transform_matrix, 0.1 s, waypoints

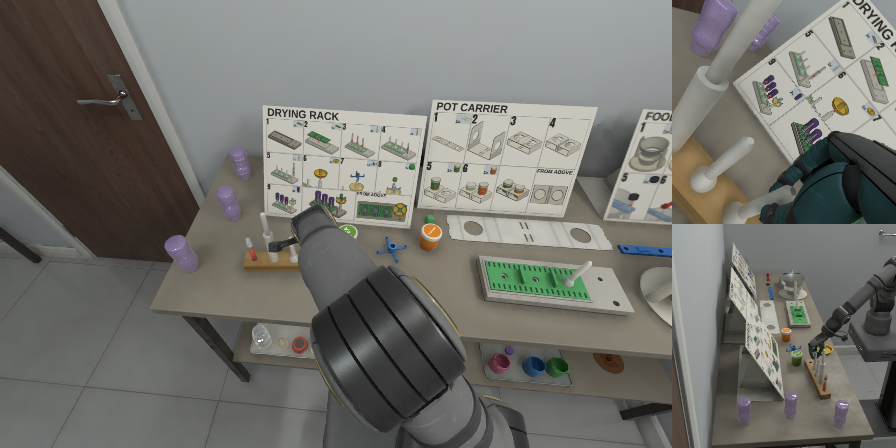R 443 257 94, 0 -1 -100, 99 14 0, 1, tips 12 29 104, 15 48 105, 6 37 53. Base. Head 5 50. Camera 16 166 680, 64 6 -77, 9 -100 0
matrix: -0.139 0.990 -0.001 0.443 0.990 0.139 -0.005 0.257 -0.005 -0.002 -1.000 0.094; gripper: 0.001; thumb: 0.012 0.029 0.104; index: 0.015 0.048 0.105; middle: 0.006 0.037 0.053
base: 0.000 0.000 0.000
head: 0.087 0.873

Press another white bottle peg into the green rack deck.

matrix: -0.139 0.990 -0.001 0.443 0.990 0.139 -0.005 0.257 -0.005 -0.002 -1.000 0.128; gripper: 0.000; thumb: 0.016 0.043 0.099; index: 0.016 0.036 0.100; middle: 0.006 0.038 0.053
base: 0.001 0.000 0.001
head: 0.090 0.886
